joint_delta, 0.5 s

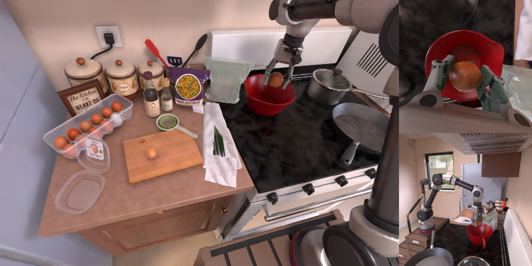R joints 2 25 86 0 70 28, 839 -168 162, 0 1 -100, 50 87 0, 58. Camera 291 320 584, 61 -22 -76, -25 -96 7

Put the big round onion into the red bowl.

R510566549497382490490
